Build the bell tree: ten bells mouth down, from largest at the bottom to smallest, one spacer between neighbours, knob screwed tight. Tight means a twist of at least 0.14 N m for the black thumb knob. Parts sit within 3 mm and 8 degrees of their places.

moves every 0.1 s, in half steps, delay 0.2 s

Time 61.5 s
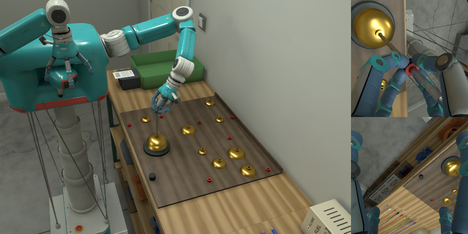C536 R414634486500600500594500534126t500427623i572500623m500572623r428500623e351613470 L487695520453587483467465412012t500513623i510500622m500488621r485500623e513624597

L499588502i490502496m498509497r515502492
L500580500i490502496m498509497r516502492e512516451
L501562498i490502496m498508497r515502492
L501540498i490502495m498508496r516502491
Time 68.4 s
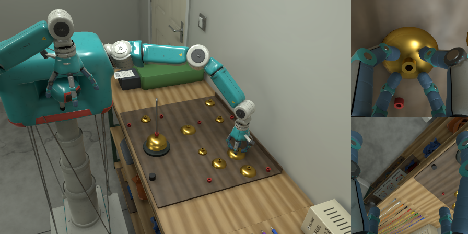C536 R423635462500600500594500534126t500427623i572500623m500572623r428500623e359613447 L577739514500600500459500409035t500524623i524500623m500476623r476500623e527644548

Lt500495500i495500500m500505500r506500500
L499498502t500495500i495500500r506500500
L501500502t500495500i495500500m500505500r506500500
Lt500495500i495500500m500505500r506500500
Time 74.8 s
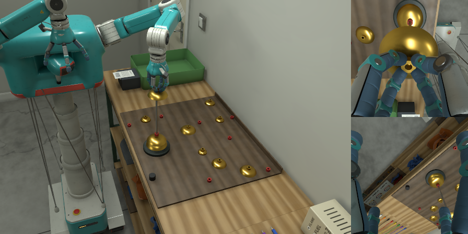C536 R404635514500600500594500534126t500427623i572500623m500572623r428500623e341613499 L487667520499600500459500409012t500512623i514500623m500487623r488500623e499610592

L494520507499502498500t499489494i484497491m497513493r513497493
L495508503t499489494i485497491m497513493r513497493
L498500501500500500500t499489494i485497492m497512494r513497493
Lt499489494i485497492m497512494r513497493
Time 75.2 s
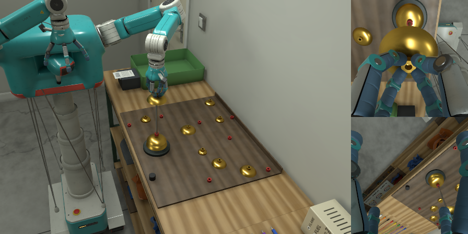C536 R404635514500600500594500534126t500427623i572500623m500572623r428500623e341613499 L486673521500600500458500409012t500512623i513500623m500487623r488500623e500612592

Lt499489494i485497492m497512494r513497493
Lt499489494i485497492m497512494r513497493
L498500501t499489494i485497492m497512494r513497493
L498504501t499489494i485497492m497512494r513497493
L499506502t499489494i485497492m497512494r513497493
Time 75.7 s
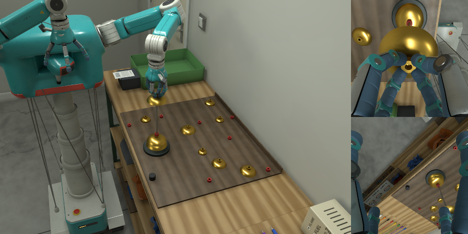C536 R404635514500600500594500534126t500427623i572500623m500572623r428500623e341613499 L486673521500600500459500409012t500512623i514500623m500487623r488500623e500612592

L499506502t499489494i485497492m497512494r513497493
L499506502t499489494i485497492m497512494r513497493
L499504502t499489494i485497492m497512494r513497493
Lt499489494i485497492m497512494r513497493
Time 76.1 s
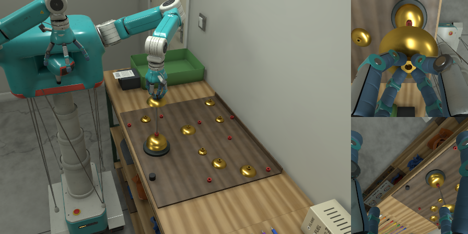C536 R404635514500600500594500534126t500427623i572500623m500572623r428500623e341613499 L486675521500600500459500409012t500512623i514500623m500487623r488500623e500613591

Lt499489494i485497492m497512494r513497493
Lt499489494i485496492m497512494r513497493
Lt499489494i485496492m497512494r513497493
L499498502499500504500t499489494i485496492m497512494r513497493
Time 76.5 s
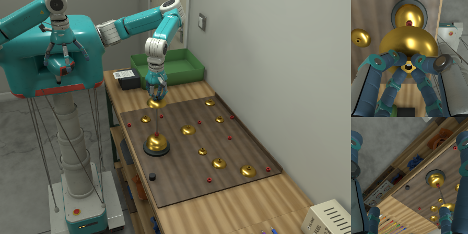C536 R404635514500600500594500534126t500427623i572500623m500572623r428500623e341613499 L486676521500600500459500409012t500512623i514500623m500487623r488500623e500613591

L501506502494500515500t499489494i485496492m497512494r513497493
L506516502490500526500t499489494i485496492m497512494r513497493
L507524504489500530500t499489494i485496492m497512494r513497493
L505528504487500532500t499489494i485496491m497513493r512497493
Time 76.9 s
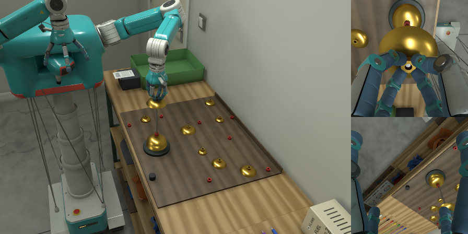C536 R404635513500600500594500534126t500427623i572500623m500572623r428500623e341613499 L486677520495600498459496409012t500512623i514500623m500487623r488500623e501614593

L505532504487500532500t499489494i485496491m497513493r512497493
L505540504489500532500t499489494i486496492m497510495r512497493
L503550503489500532500t499489494i487496494m496509496r514497492
L503558503490500528500t499488494i488496495m496509497r515497492
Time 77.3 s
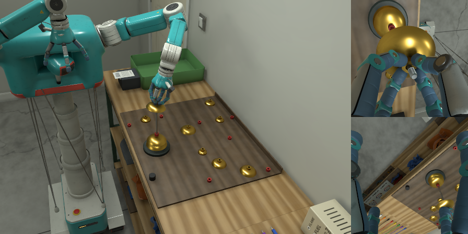C536 R404635514500600500594500534126t500427623i572500623m500572623r428500623e341613499 L486683520472595489461478410012t500512623i513500622m500487622r487500624e504619598

L501558502495500517500t499488494i487496495m497512495r514497493
L499556504498500506500t499491495i488495494m497510495e503516488
L496558505t499492495i489495494m497510495r514500492
L495558505t499492495i489495494m497510495
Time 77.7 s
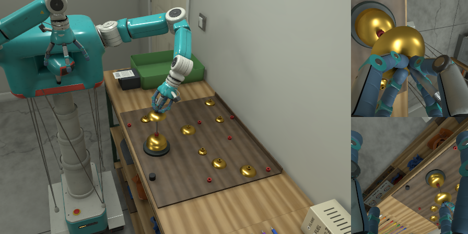C536 R404635514500600500594500534126t500427623i572500623m500572623r428500623e341613498 L487693520455588483467466412007t500509622i511500622m500488622r489500623e506626599

L495560505t499492496i489495494m497508496
L495558505t499492496i489495494m497509496
L494558507t499492496i490495494m497509496
L494556507t499492496i490495495m497510496
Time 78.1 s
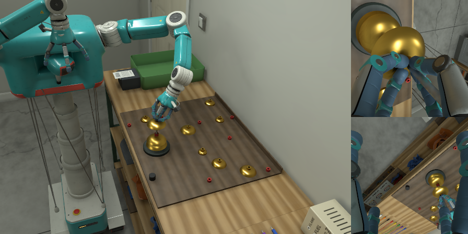C536 R404635514500600500594500534126t500427623i572500623m500572623r428500623e341613498 L487705520455587482467465412007t500509622i510500622m500488622r489500623e506629597

L495548505t499492496i490495495m497510496
L495538505i490495495m497510496r514500492
L495528503t499492495i490495495m497510495
L495520503t499492495i490495495m497509495
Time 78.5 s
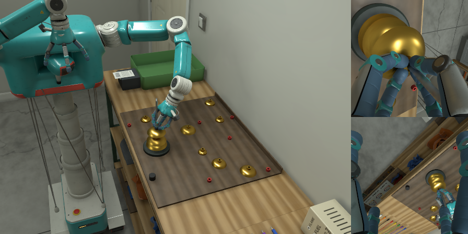C536 R404635514500600500594500534126t500427623i572500623m500572623r428500623e341613499 L487716521455587482467465412008t500510622i511500622m500488622r489500622e507634594

Lt499491495i490495495m497509495
L495506503t499491495i490495495m497508496
Lt499492495i490494495m497509495
Lt499492495i490494495m497510495
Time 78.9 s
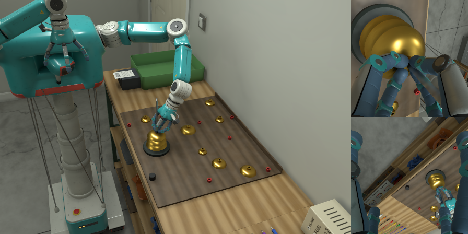C536 R404635514500600500594500534126t500427623i572500623m500572623r428500623e341613499 L487719521455587482467465412008t500510622i511500622m500489622r490500622e507636593

Lt499494497i493497497m498507497r510500495
L495502503t500498499i498499499m499502499r503500498
L496500501t500501500i501500500m500499500r499500500
Lt500502500i502500500m500498500r498500500
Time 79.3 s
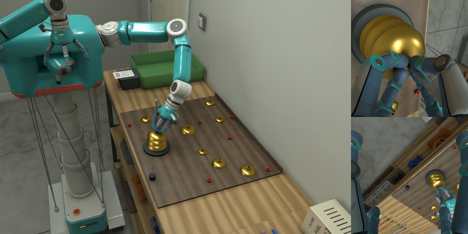C536 R404635514500600500594500534126t500427623i572500623m500572623r428500623e341613499 L487719521455587482467465412008t500510622i511500622m500488622r489500622e507636593

Lt500503500i503500500m500497500r497500500
Lt500505500i504500500m500496500r495500500
L499494502t500511500i512500500m500488500r489500500
L511488505t500510501i512500501m500490501
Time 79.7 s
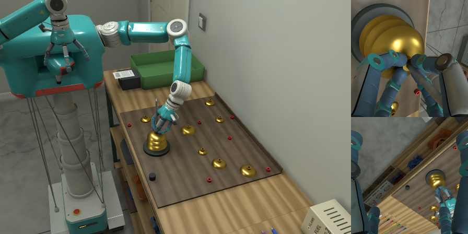C536 R404635514500600500594500534126t500427623i572500623m500572623r428500623e341613499 L487720521455587483467466412013t500512622i514500622m500486622r487500622e507636592

L524482511i507500501m500493501r492500501
L540474520501500498500
L551472533502500494500e501480527
L541482560504500487500t500501500
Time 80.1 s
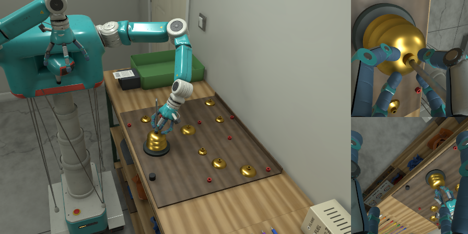C536 R404635513500600500594500534126t500427623i572500623m500572623r428500623e341613499 L489718521455587483467466412034t500523623i524500623m500476623r478500623e507635594

L524494584507500481500
L502506596508500477500
L487516598509500476500
L481522596511500474500
